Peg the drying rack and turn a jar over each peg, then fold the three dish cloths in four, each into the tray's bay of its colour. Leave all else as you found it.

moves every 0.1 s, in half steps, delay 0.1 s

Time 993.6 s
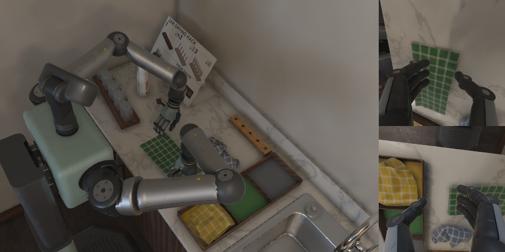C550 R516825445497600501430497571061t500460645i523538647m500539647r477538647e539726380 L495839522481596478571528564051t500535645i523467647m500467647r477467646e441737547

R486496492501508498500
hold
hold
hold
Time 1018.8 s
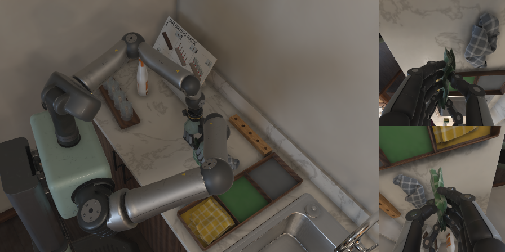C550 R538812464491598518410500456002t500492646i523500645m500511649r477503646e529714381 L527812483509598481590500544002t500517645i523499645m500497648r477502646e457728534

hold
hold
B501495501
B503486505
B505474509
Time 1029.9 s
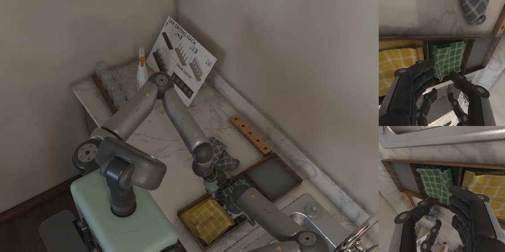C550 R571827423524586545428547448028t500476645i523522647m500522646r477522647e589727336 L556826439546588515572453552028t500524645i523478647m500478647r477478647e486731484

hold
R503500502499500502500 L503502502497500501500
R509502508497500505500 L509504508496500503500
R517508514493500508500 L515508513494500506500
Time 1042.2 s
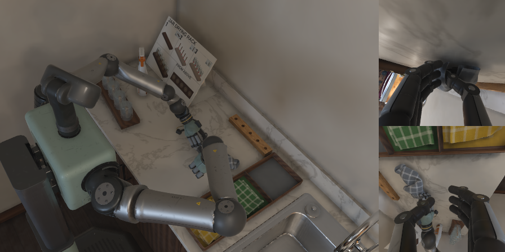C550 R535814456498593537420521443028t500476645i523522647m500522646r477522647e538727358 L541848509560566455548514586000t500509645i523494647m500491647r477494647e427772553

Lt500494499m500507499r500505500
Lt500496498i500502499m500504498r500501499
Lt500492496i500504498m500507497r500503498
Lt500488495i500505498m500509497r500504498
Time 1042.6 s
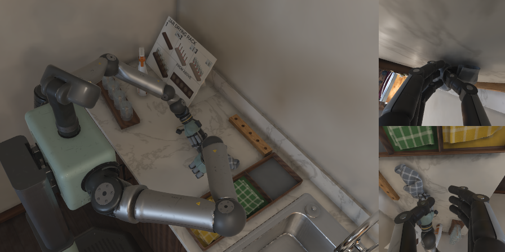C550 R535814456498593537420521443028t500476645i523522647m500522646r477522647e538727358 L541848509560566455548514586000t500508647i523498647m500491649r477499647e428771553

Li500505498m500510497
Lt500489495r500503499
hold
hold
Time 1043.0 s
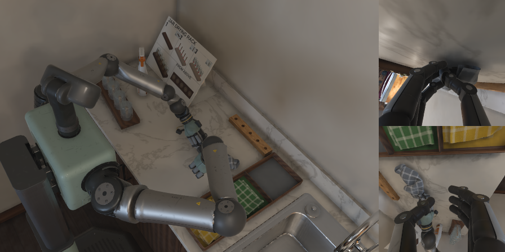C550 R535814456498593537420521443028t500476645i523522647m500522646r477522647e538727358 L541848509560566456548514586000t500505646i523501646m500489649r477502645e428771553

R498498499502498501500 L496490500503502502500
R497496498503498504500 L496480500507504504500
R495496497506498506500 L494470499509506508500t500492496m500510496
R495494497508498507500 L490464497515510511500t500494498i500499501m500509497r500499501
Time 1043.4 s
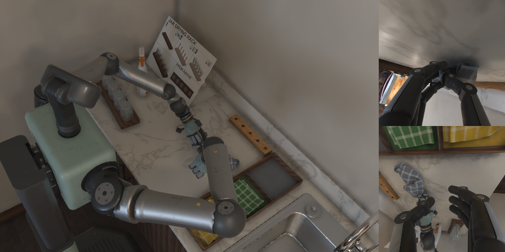C550 R535814456496592538421520443028t500476645i523522647m500522646r477522647e538728357 L541846509559568456549513586000t500505646i523502645m500489649r477502645e428769553

R496494495510498510500 L490450497520512514500t500495498i500498501
R496494495511498513500 L488440498523512515500
R496494495510496515500 L486436497524512514500t500493497
R495492497513496514500 L486434497525514512500i500501500
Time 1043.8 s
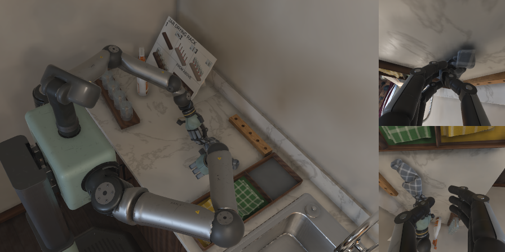C550 R534813455487588545420517443028t500476645i523522647m500522646r477522647e536732349 L539835509547581464556505583000t500505646i523501646m500489649r477501646e434754552

R497492498514498512500 L484432496526514510500t500492496m500510496r500501499
R497492498513498514500 L482430495527514508500t500491496i500502499e524426477
R495492497513496514500 L482430495528512507500m500511496r500502499e526424471
R495492497513496514500 L482428495528512507500r500501500
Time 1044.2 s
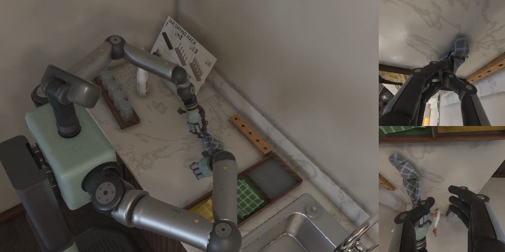C550 R534812455477582552420514442028t500476645i523522647m500522646r477522647e534737344 L535820508538590476564493577000t500505646i523502646m500489649r477502645e439738548

R497492498513498514500 L482430495527512506500
R496492500511498513500 L480430495523510504500t500493497i500499501m500510497r500499501
R496492500511498513500 L479430497520508502500t500494497
R496492503514498512500 L477430496516508500500t500495498m500509497
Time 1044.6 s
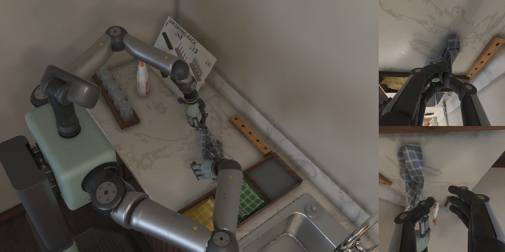C550 R534810454468574559419511442028t500476645i523522647m500522646r477522647e533740340 L532805507533594491570482569000t500505646i523502646m500489649r477502646e440724543

R495494502514498512500 L475432495514506496500r500499500
R495494502513498514500 L474432497512506495500
R496494503513498514500 L474432497510506494500e479456493
R496494503514500512500 L477432496510504494500e477456492
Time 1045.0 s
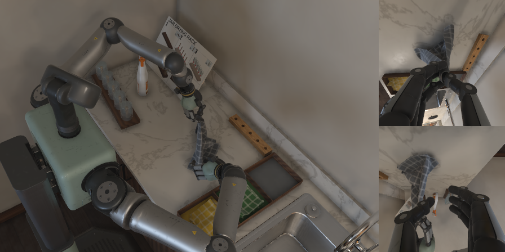C550 R533809455460564565419509442028t500476645i523522647m500522646r477522647e532743338 L527790506535593499573473563000t500505646i523501646m500489649r477502646e436714541

R495496504512500511500 L476434498510504494500e478460490
R494496503511498513500 L474432497510504494500e472450484
R494496503513498514500 L474430497510504494500e468442480
R496496503513500514500 L474430497510504494500e470450481
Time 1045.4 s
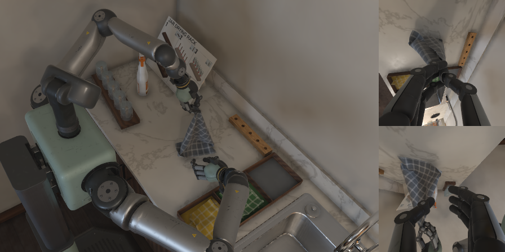C550 R533808455454555570419506442028t500476645i523522647m500522646r477522647e532746337 L523778505539592504573466559000t500505646i523501646m500489649r477501646e431706539

R496496503513500514500 L472432496509504496500e469456482
R493494505514498512500 L472432496507504495500e462450478
R494494506514498512500 L471432498507502492500e458454481
R493496505513500514500 L470434497507500492500
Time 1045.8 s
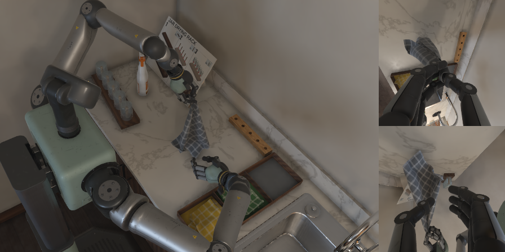C550 R532808456449543574419504442028t500476645i523522647m500522646r477522647e532748336 L518763504543590510574459554000t500505646i523501646m500489649r477501646e423695535

R492496507511500513500 L472442496506500494500
R494496506510500510500 L479448497505500496500e469472485
R494496506508500509500 L482456499503500495500e468468480
R495496504508500507500 L483464497502500497500e472478484
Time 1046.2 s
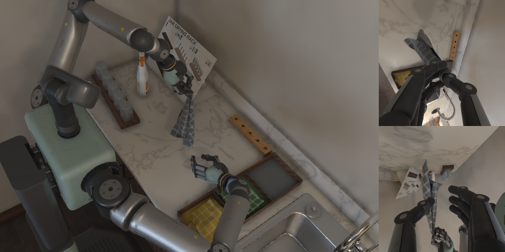C550 R531807457445532577419501442028t500476645i523522647m500522646r477522647e532751337 L513750503548587513571453552000t500505646i523501646m500489649r477501646e414688532

R494496503504500505500e505502507 L485472498502500497500e483488493
R495498502503500504500 L488480500
R496498503
hold
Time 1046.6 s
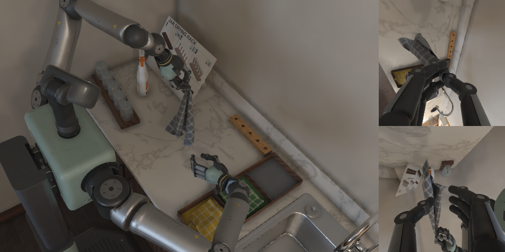C550 R531806458443526578419500441028t500476645i523522647m500522646r477522647e532752337 L510743503550585515570450551000t500505646i523501646m500489649r477501646e410684530

L497498501
hold
hold
hold
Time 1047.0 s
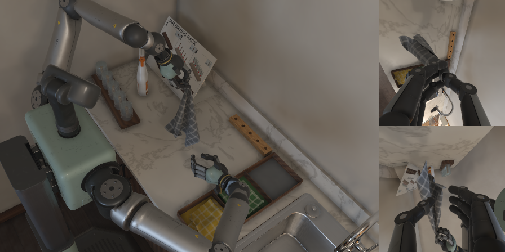C550 R531806458443526578419500441028t500476645i523522647m500522646r477522647e532752338 L510743503550586515570450551000t500505646i523501646m500489649r477501646e410684530

R496496503 L495498502
hold
hold
hold
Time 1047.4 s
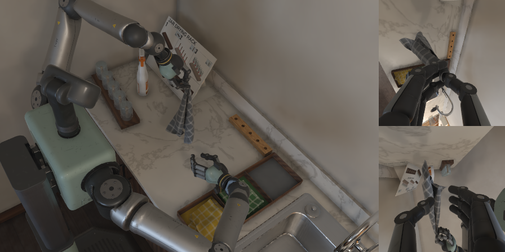C550 R531806458443526578419500441028t500476645i523522647m500522646r477522647e533752338 L510743503550586515570450551000t500505646i523501646m500489649r477501646e409684530

hold
hold
hold
hold
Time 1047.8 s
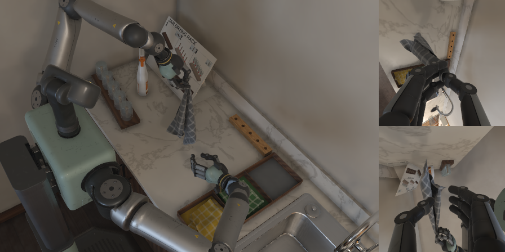C550 R531806458443526578419500441028t500476645i523522647m500522646r477522647e533752338 L510743503550586515570450551000t500505646i523501646m500489649r477501646e409684530

hold
hold
hold
hold
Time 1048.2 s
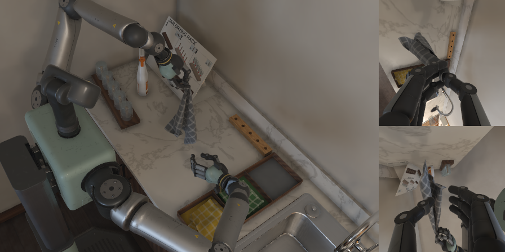C550 R531806458443526578419500441028t500476645i523522647m500522646r477522647e533752338 L510743503550586515570450551000t500505646i523501646m500489649r477501646e410684530

hold
hold
hold
hold
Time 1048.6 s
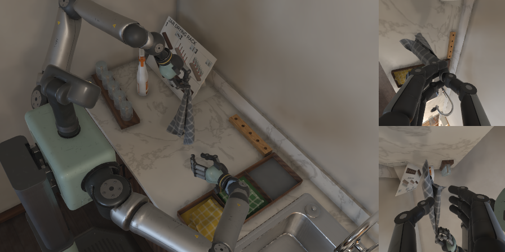C550 R531806458443526578419500441028t500476645i523522647m500522646r477522647e533752338 L510743503550586515570450551000t500505646i523501646m500489649r477501646e410684530

hold
hold
hold
hold
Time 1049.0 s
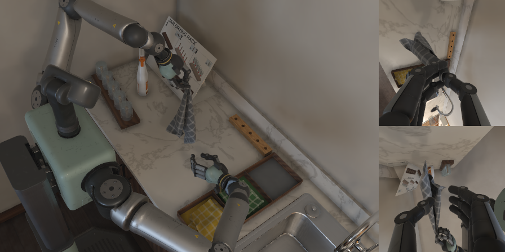C550 R531806458443526578419500441028t500476645i523522647m500522646r477522647e533752338 L510743503550586515570450551000t500505646i523501646m500489649r477501646e410684530

hold
hold
hold
hold
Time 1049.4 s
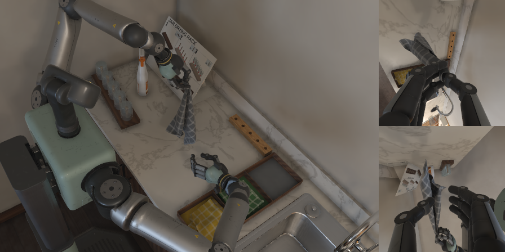C550 R531806458443526578419500441028t500476645i523522647m500522646r477522647e533752338 L510743503550586515570450551000t500505646i523501646m500489649r477501646e410684530

hold
hold
hold
hold
L495498502503504499500
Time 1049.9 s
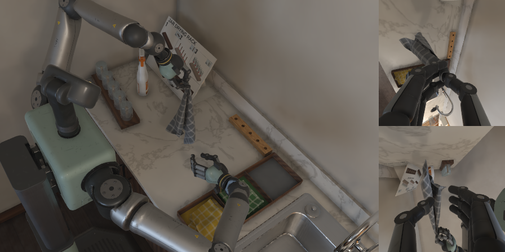C550 R531806458443526578419500441028t500476645i523522647m500522646r477522647e533752338 L510743503550586515570450551000t500505646i523501646m500489649r477501646e410684530

L495498502504508500500
L496498500505514503500
L496500500507518504500
L497500501509522505500
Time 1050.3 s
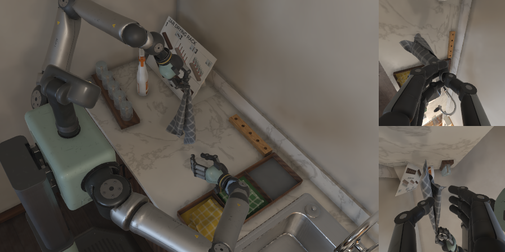C550 R531806458443526578419500441028t500476645i523522647m500522646r477522647e533752338 L510743503550586514574450545000t500505646i523501646m500489649r477501646e409684530

L497498501509526505500
L496498500510526506500
L495498502510526506500
L496498500511528504500
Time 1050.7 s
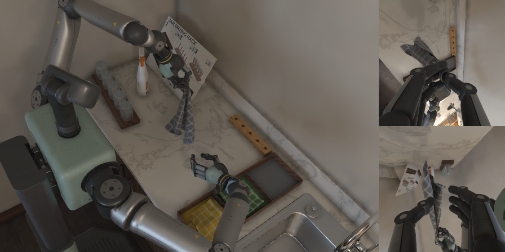C550 R531806458443526578419500441028t500476645i523522647m500522646r477522647e533752338 L510743503549587511582450527000t500505646i523501646m500489649r477501646e409684530

L497498501511528504500
L496498503510526506500
L496498503510526506500e499496493
L496500500511528504500
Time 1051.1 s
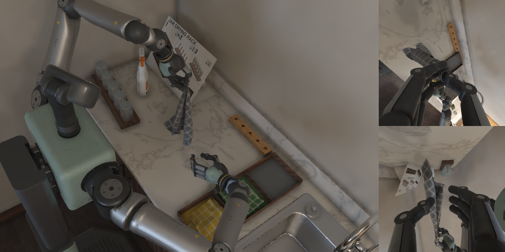C550 R531806458443526578419500441028t500476645i523522647m500522646r477522647e533752338 L510743503547588509588453505000t500505646i523501646m500489649r477501646e409684530

L496498500511528504500
L496498500510526503500
L497498501511528501500
L496498503512528500500
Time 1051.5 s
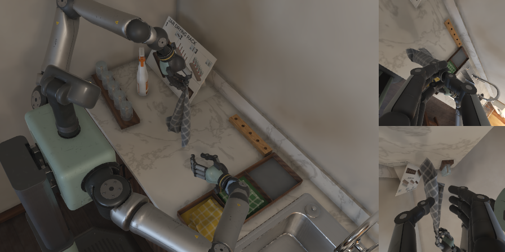C550 R531806458443526578419500441028t500476645i523522647m500522646r477522647e532752338 L510743503546589507588456483000t500505646i523501646m500489649r477501646e408683529

L495498502512526500500
L496500500513526498500
L496500500513528498500
L495498502512528500500
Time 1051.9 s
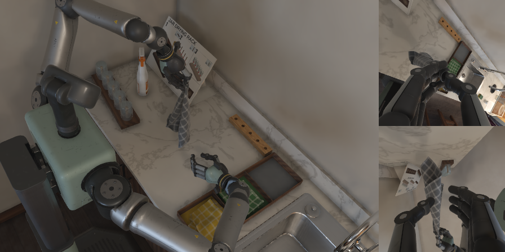C550 R531806458443526578419500441028t500476645i523522647m500522646r477522647e533752338 L510743503547588505582459461000t500505646i523501646m500489649r477501646e406684530

L496498503510526499500e493498501
L497498501510526499500
L496498500512526500500
L495498502510526499500
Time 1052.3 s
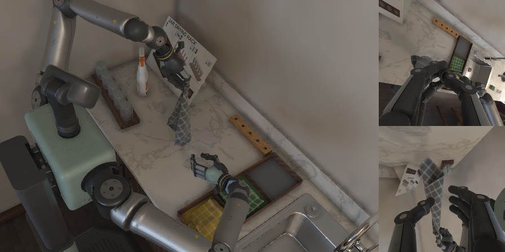C550 R531806458443526578419500441028t500476645i523522647m500522646r477522647e533752338 L510743503548587503572463441000t500505646i523501646m500489649r477501646e404683530

L495498502510522499500
L496500500507518499500
L498500499505514498500
L497498501505510498500
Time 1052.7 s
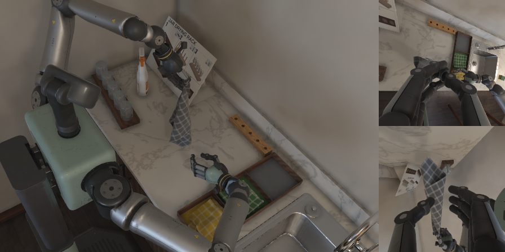C550 R531806458443526578419500441028t500476645i523522647m500522646r477522647e533752338 L510743503549587501559468426000t500505646i523501646m500489649r477501646e403683531

L495498502504508500500
hold
hold
L497498501
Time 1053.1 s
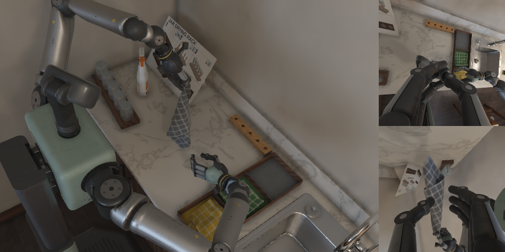C550 R531806458443526578419500441028t500476645i523522647m500522646r477522647e533752338 L510743503549587501556470423000t500505646i523501646m500489649r477501646e403683530

hold
hold
hold
hold
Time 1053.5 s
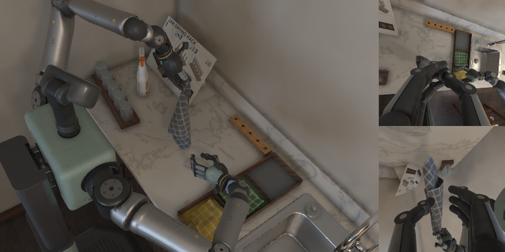C550 R531806458443526578419500441028t500476645i523522647m500522646r477522647e533752338 L510743503549587501556469423000t500505646i523501646m500489649r477501646e403683530

hold
hold
hold
hold
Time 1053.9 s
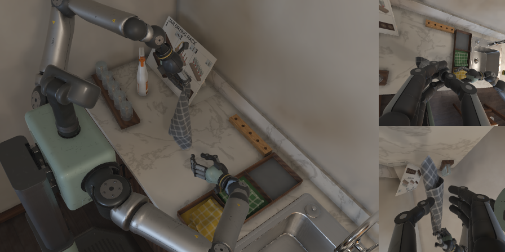C550 R531806458443526578419500441028t500476645i523522647m500522646r477522647e533752338 L510743503549587501556469423000t500505646i523501646m500489649r477501646e403683530

hold
hold
hold
hold
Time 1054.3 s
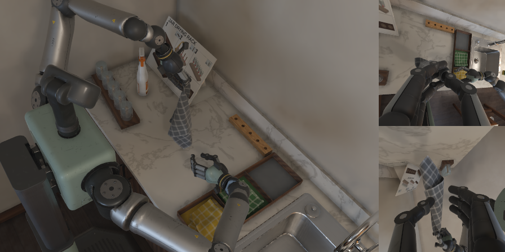C550 R531806458443526578419500441028t500476645i523522647m500522646r477522647e533752338 L510743503549587501556469423000t500505646i523501646m500489649r477501646e403683530

hold
hold
hold
hold
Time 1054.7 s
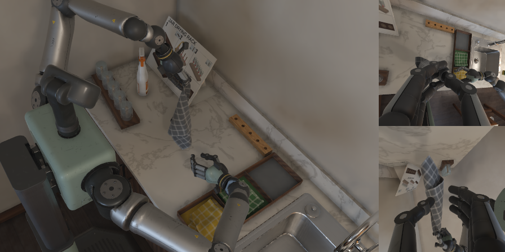C550 R531806458443526578419500441028t500476645i523522647m500522646r477522647e533752338 L510743503549587501556469423000t500505646i523501646m500489649r477501646e403683530

hold
hold
hold
hold
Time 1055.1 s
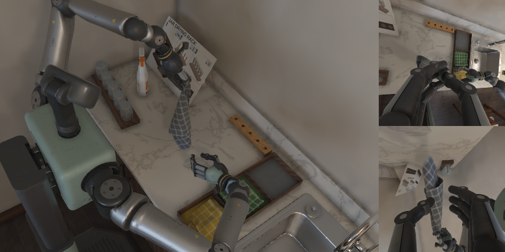C550 R531806458443526578419500441028t500476645i523522647m500522646r477522647e533752338 L510743503549587501556469423000t500505646i523501646m500489649r477501646e403683530

hold
hold
hold
hold
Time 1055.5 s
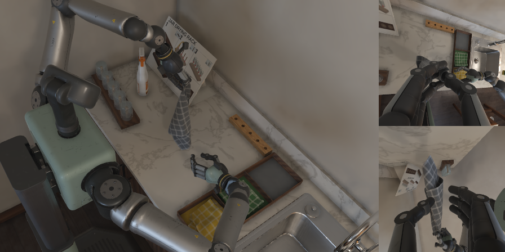C550 R531806458443526578419500441028t500476645i523522647m500522646r477522647e533752338 L510743503549587501556469423000t500505646i523501646m500489649r477501646e403683530

hold
hold
hold
hold
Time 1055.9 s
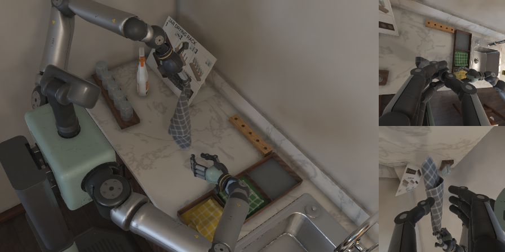C550 R531806458443526578419500441028t500476645i523522647m500522646r477522647e533752338 L510743503549587501556469423000t500505646i523501646m500489649r477501646e403683530

hold
hold
hold
hold
